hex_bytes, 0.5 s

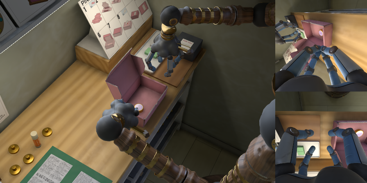R 158 1075 1056, 0 100 -1, -97 0 -25, 74, tips 0 -47 179, 46 0 179, 0 46 179, -46 0 178. L -4 1048 770, 19 67 72, 32 64 -69, 0, tips 0 7 179, 9 -2 180, 0 -11 179, -10 -2 180. Base. Camera 1983, 3 77 64, 100 -4 0

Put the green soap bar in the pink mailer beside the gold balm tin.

3C891586B8008008009B3800800800800800800800800800800800800800800800800800800FFF800800800800800800800800800800800800800800800
